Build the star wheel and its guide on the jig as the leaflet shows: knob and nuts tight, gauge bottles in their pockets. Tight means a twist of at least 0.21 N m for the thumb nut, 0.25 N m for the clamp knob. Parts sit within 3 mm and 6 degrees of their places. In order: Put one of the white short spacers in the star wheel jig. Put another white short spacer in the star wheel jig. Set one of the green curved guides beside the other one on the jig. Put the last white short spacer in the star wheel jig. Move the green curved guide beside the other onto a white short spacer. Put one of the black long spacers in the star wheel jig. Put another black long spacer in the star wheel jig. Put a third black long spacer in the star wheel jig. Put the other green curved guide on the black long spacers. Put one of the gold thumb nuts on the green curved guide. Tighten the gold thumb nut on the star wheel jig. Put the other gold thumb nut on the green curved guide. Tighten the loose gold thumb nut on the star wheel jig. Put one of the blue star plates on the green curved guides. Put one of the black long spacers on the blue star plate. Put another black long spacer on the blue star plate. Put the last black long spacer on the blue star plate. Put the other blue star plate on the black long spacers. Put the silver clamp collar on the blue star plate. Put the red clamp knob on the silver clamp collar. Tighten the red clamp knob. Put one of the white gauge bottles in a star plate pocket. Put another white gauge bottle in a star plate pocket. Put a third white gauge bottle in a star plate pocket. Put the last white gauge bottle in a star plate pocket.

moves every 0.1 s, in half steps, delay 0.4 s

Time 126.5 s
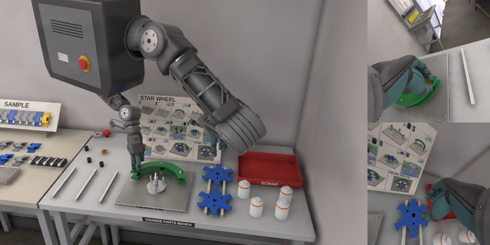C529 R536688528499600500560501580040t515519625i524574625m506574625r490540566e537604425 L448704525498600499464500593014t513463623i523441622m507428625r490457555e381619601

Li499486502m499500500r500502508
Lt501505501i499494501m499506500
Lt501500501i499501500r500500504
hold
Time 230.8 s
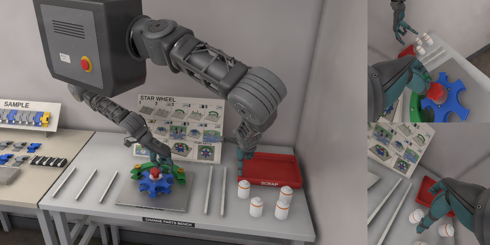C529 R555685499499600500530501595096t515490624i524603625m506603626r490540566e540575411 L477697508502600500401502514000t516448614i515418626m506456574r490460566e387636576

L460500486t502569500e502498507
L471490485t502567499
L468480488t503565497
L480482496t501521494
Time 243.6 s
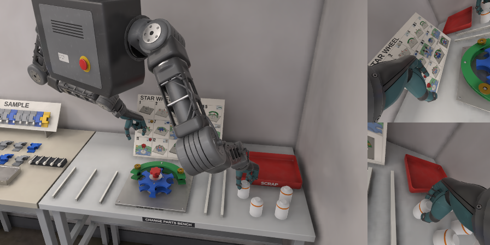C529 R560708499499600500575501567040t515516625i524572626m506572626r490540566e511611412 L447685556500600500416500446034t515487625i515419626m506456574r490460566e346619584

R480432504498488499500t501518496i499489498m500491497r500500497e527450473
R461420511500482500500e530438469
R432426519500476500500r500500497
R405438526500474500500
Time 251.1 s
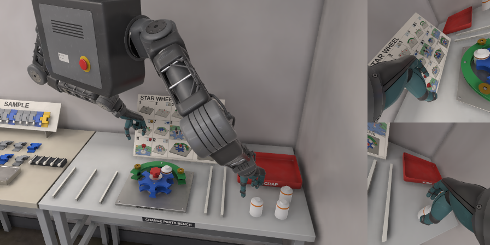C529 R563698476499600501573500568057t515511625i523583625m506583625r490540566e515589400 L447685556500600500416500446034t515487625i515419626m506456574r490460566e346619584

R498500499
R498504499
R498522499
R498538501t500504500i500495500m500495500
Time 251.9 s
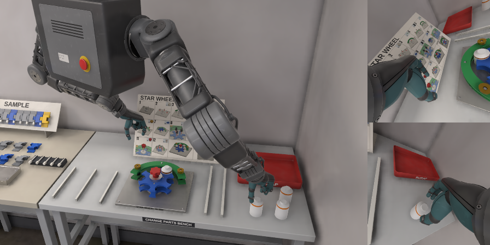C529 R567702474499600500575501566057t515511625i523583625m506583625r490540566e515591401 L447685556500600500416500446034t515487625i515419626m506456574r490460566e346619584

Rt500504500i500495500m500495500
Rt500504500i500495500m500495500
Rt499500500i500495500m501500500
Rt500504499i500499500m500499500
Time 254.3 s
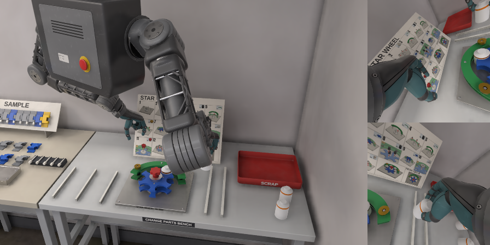C529 R518682513499600500552501585037t515520624i524571625m507573625r490542556e501607406 L447685556499600500416500446034t515487625i515419626m506456574r490460566e346619584

R376510511502486501500
R389520507502488501500e445504511
R420530503499490502500e467506511
R455536503499492502500
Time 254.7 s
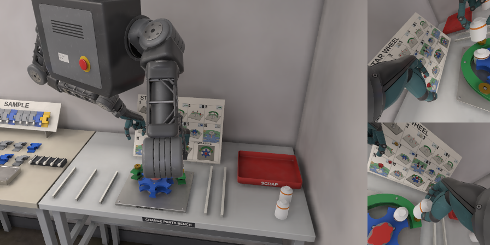C529 R490682521499600500542501591037t515520624i524571625m507573625r490542556e486614410 L447685556499600500416500446034t515487625i515419626m506456574r490460566e346619584

R481528501
R494514498500498500500
R498502499
hold
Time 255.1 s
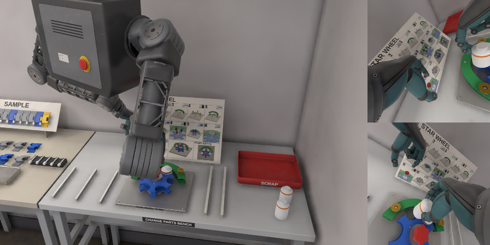C529 R467686523499600500534500594037t515520624i524571625m507573625r490542556e474616412 L446685556499600500416500446034t515487625i515419626m506456574r490460566e346619584

hold
R501502498
R501508498502500501500
R501512498
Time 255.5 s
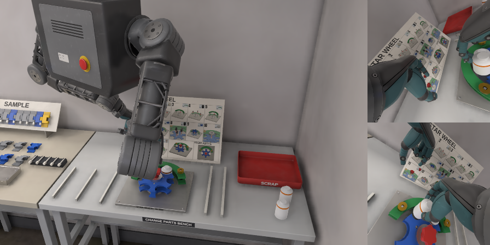C529 R465689523499600500532500595037t515520624i524571625m507573625r490542556e473616413 L447685556500600500416500446034t515487625i515419626m506456574r490460566e346619584

R501512498502500501500
R500510500
R500508500
R500504500
hold
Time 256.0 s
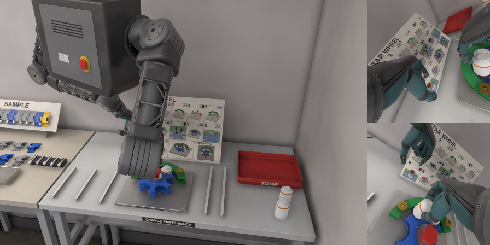C529 R465691523499600501532500595037t515520624i524571625m507573625r490542556e473616413 L447685556500600500416500446034t515487625i515419626m506456574r490460566e346619584

hold
R500516500
R500532500
R500544500
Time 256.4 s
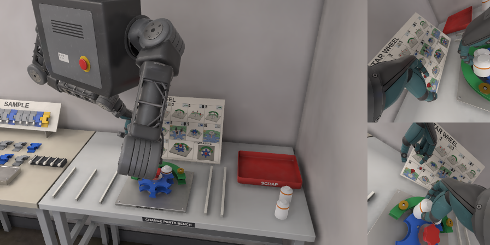C529 R465692523499600501532499595037t515520624i524571625m507573625r490542556e473616413 L446685556500600500416500446034t515487625i515419626m506456574r490460566e346619584

R500546500t501513498i499493499m500493499r500501500
R500536500t500505500i500498500m500498500r500501500
R500522500t500499500i500501500m500501500r500499500
R501510498t500497500i500503500m500503500r500499500
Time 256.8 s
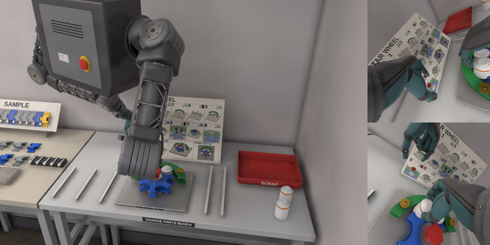C529 R465698522499600501532499595037t515520624i524571625m507573625r490542556e472618415 L446685556500600500416500446034t515487625i515419626m506456574r490460566e346619584

R500504500t500496500i500505500m500505500
Rt500495500i500507500m500506500r500499504
Rt500494500m500504500r500498506
Rr500499507
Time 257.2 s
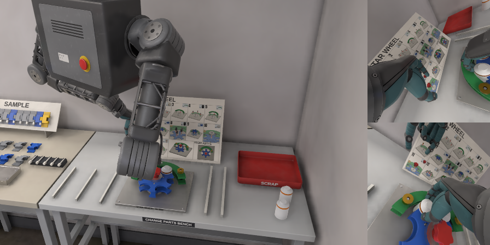C529 R465704522499600501532499595041t515518625i524573625m507574625r490542556e472619416 L447685556500600500416500446034t515487625i515419626m506456574r490460566e346619584

R499498498t500492500i500504500m500503500r500499505
R501478498r500500504
R507456498500502500500t500497500
R531444493500508500500t500502500
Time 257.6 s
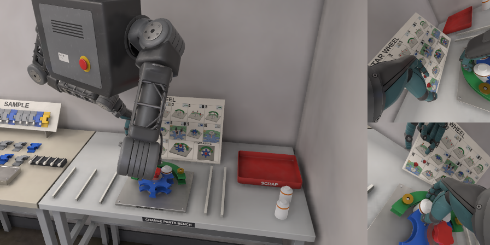C529 R465704523499600501532499595051t515514624i524580625m507580626r490540562e472619417 L447685556500600500416500446034t515487625i515419626m506456574r490460566e346619584

R561444485500514500500
R592454479500520500500e540478472
R611468473498522499500t498500500
R621478472500522500500
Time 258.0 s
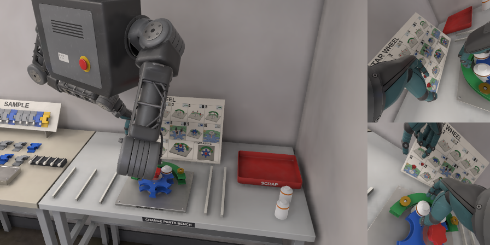C529 R466698522499600501533499594060t515508624i524583625m507583626r490540566e472618415 L446685556500600500416500446034t515487625i515419626m506456574r490460566e346619584

R621484472500522500500
R623488472501522498500
R623492472499522498500e556480488
R621494472498522499500e557480490
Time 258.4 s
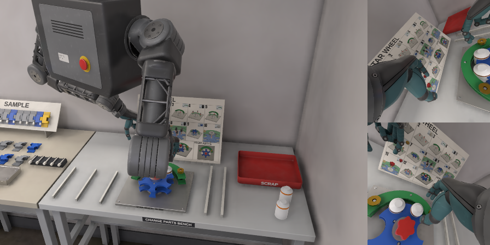C529 R486689517499600501546500589057t515511624i524583625m507583626r490540566e480613409 L447685556500600500416500446034t515487625i515419626m506456574r490460566e346619584

R623496472500522500500
R624498470500520500500
R624500470498522499500
R623500472499522498500
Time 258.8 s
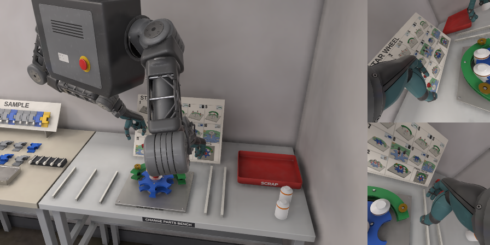C529 R512687511499600501560500580057t515511624i524583625m507583626r490540566e491608405 L446685556500600500416500446034t515487625i515419626m506456574r490460566e346619584

R621502472501522498500e546488506
R622504470500522500500
R624504470498522499500
R623508472499522498500
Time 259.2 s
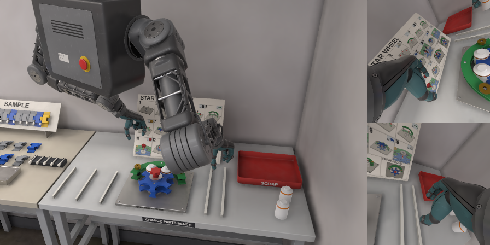C529 R538687504498600500572501570057t515511624i524583625m507583626r490540566e502604404 L447685556500600500416500446034t515487625i515419626m506456574r490460566e346619584

R621512472501522498500
R621516472500520500500e548502527
R617520472500520500500e549504531
R603528477501520498500e538516534
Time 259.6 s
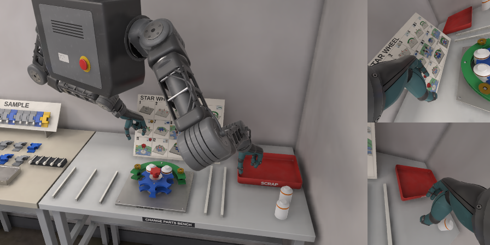C529 R564688498499600500582501557057t515511624i524583625m507583626r490540566e512602406 L447685556500600500416500446034t515487625i515419626m506456574r490460566e346619584

R579538480498516499500
R550542488498512499500
R526538495500508500500
R507526498500504500500
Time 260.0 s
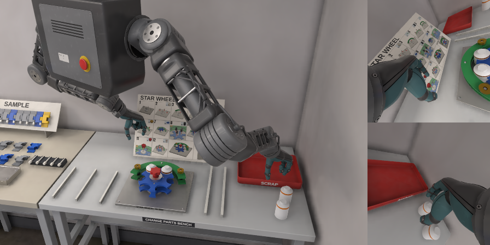C529 R589692492499600500590501544057t515511624i524583625m507583626r490540566e522603412 L447685556500600500416500446034t515487625i515419626m506456574r490460566e346619584

hold
hold
hold
R499520502501500498500
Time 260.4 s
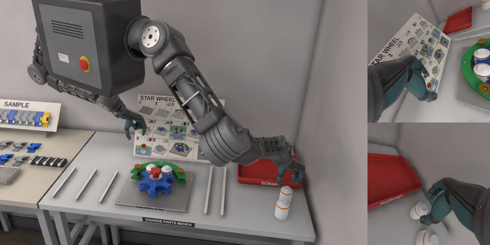C529 R599700489498600500593502537057t515511624i524583625m507583626r490540566e526608418 L446685556500600500416500446034t515487625i515419626m506456574r490460566e346619584

R499538504t500505500i500495500m499495500
R499540504
R499526502t500505500i500495500m500495500
Rt500504500i500495500m500495500
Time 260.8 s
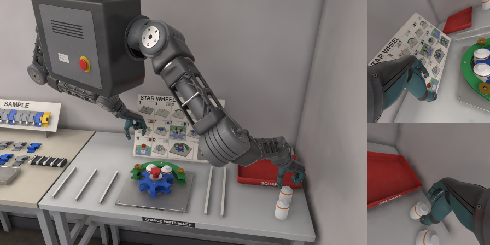C529 R599701489499600500593501537057t515511624i524583625m507583626r490540566e525609419 L447685556500600500416500446034t515487625i515419626m506456574r490460566e346619584

R500504500t500504500i500495500m500495500
Rt500504500i500494500m500494500
R500500500t499500500i500494500m500494500
Rt500499500i500494500m500500499
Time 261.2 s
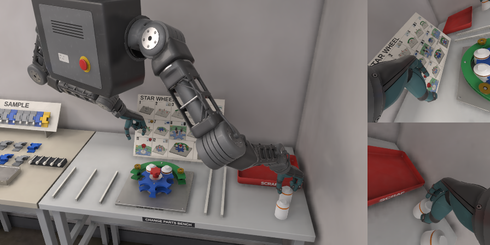C529 R599708490500600500593500537045t515516624i524577626m506576626r490540566e524614422 L447685556500600500416500446034t515487625i515419626m506456574r490460566e346619584

Rt501507499i499498499m500497499
R500496500t502516497i499497499m500495498r500500497
R498478499
R494456500t501513498i499495499m500494498r500500497
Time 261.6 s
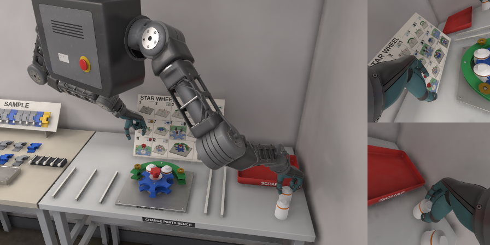C529 R599708490500600500593500537040t515516625i524571626m506572626r490540566e524614423 L447685556500600500416500446034t515487625i515419626m506456574r490460566e346619584

R472440504r500500497
R443436508t500511498m500493498
R411446511t500513498i499494499r500500497
R390458513t500514498i499493499m500492498r500501497e441492461
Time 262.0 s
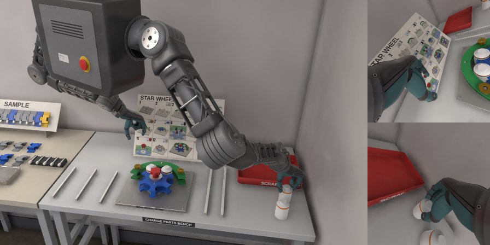C529 R598703490500600500593500537038t516519624i524572625m506573625r490540563e524612420 L446685556500600500416500446034t515487625i515419626m506456574r490460566e346619584

R379470514t500516497i499492498e434498468
R378478516t501517496m500491497r500501498e428504474
R376486515r500501498e424510481
R376488515t501517497e423508485
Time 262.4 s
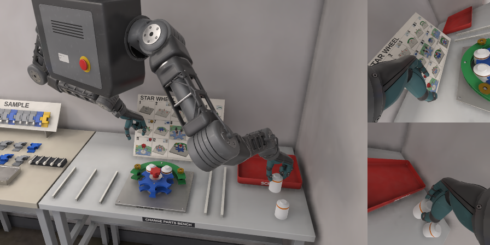C529 R585692492500600500593500537038t515519624i524572625m506572625r490540560e518608413 L447685556500600500416500446034t515487625i515419626m506456574r490460566e346619584

R375492515e419508490
R376494517e418506494
R374498517e417504498
R375498515
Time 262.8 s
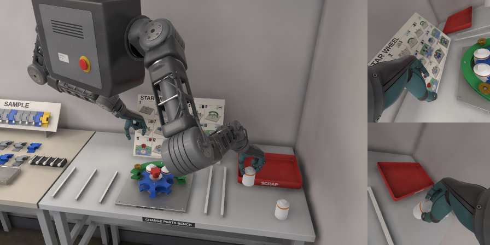C529 R559688495500600500593500537038t515519624i524571625m506572625r490542557e503609408 L446685556499600500416500446034t515487625i515419626m506456574r490460566e346619584

R375500515499500502500
R376502515e416492508
R376504515e422488508
R379504514e426484511
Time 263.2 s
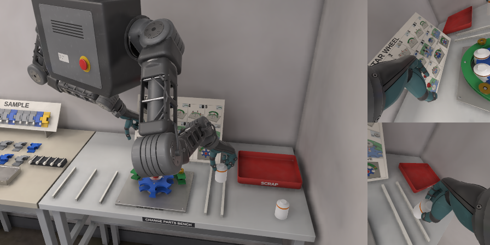C529 R532686499500600500593500537038t515519624i523571625m506572625r490542556e485610406 L447685556499600500416500446034t515487625i515419626m506456574r490460566e346619584

R392506513e440486511
R411510513e480496504
R437516508e501506502
R461518503
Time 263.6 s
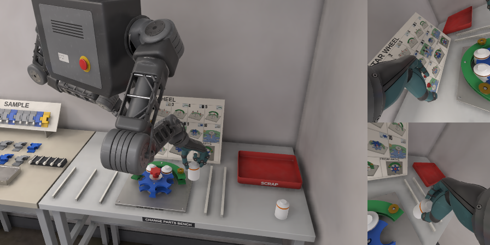C529 R506686502499600500593501537038t515519624i523571625m506572625r490542556e467609408 L447685556499600500416500446034t515487625i515419626m506456574r490460566e346619584

R480512503
hold
hold
hold
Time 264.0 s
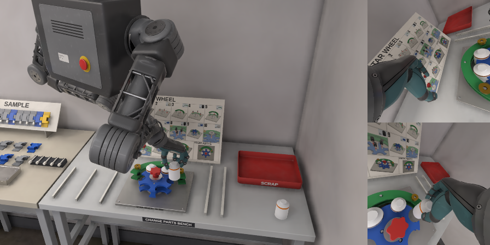C529 R489688505499600500593500537038t515519624i523571625m506572625r490542556e460607410 L447685556500600500416500446034t515487625i515419626m506456574r490460566e346619584

hold
R500504500
R499510502498500501500
R499512502
R500512500
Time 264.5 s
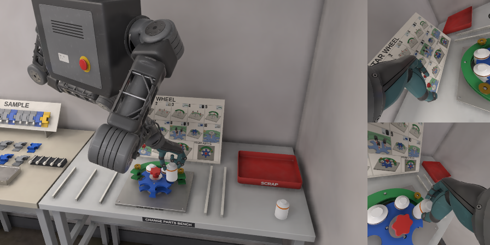C529 R487689505499600500593501537038t515519624i523571625m506572625r490542556e459608410 L447685556500600500416500446034t515487625i515419626m506456574r490460566e346619584

R501512498
hold
R500502500
hold
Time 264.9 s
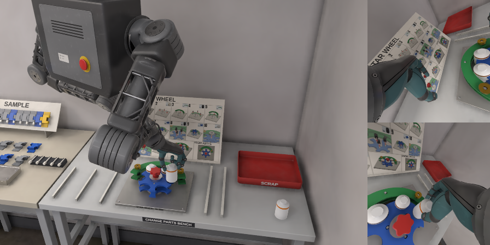C529 R487691505499600499593502537038t515519624i523571625m506572625r490542556e459609411 L446685556500600500416500446034t515487625i515419626m506456574r490460566e346619584

hold
R500516500
R499532502e521518506
R499542502e538526507
R502544501t501513498i500495499m499493498r500501499e531522509
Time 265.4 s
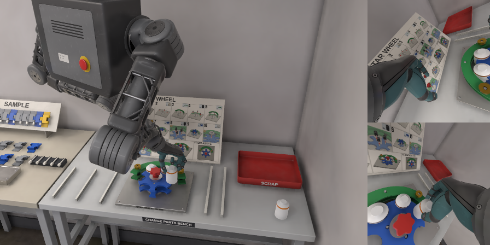C529 R487693505498600499593502537038t515519624i523571625m506572625r490542556e459609411 L447685556500600500416500446034t515487625i515419626m506456574r490460566e346619584

R500536500t500505500i500498500m500498500r500501500e512516510
R500524500t500499500i500501500m500501500r500499500e502508507
R500512500t500497500i500503500m501503500r500499501e501504502
Rt500495500i500505500m500505500
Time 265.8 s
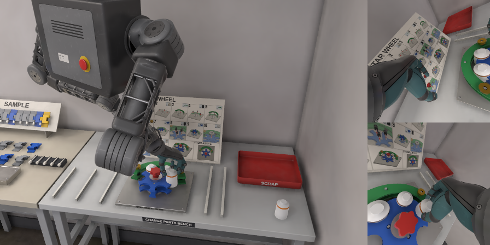C529 R487698505499600499593502537038t515519624i523571625m506572625r490542556e463612413 L447685556500600500416500446034t515487625i515419626m506456574r490460566e346619584

Rt501495500i500507500m500507500r500499504
Rm500505500r500499505
Rt501497500i500507500m500502500r500498506
R502496501t500496500i500510500m500503500r500499505
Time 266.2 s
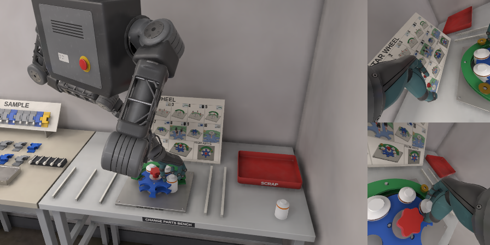C529 R487704505499600499593502537042t514516624i524573625m506574625r490542556e464615414 L447685556500600500416500446034t515487625i515419626m506456574r490460566e346619584

R504480499t500498500i500510500r500500504
R512466495t499500500i500503500
R547474483500496500500t500501500i500499500
R583488473501492498500i500497500r500500501
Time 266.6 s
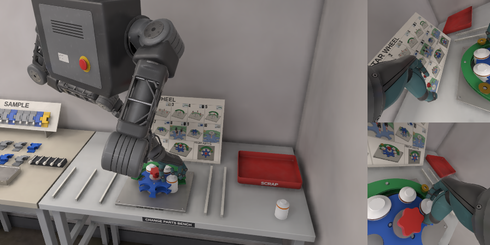C529 R487704505498600499593502537052t515512624i524577625m507580625r490540562e465615414 L446685556500600500416500446034t515487625i515419626m506456574r490460566e346619584

R611496464501490498500e589480466
R618498462500488500500e604474466
R624498462500488500500e605468471
R623498460500488500500e601460476
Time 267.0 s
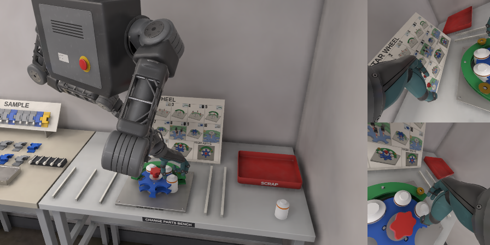C529 R494699503499600499592502538058t515510624i524584625m507583625r490540566e470612409 L446685556500600500416500446034t515487625i515419626m506456574r490460566e346619584

R623498460500488500500e601454482
R625498460500488500500e599450490
R624500462501488498500e593448495
R623500460501488498500e587446501
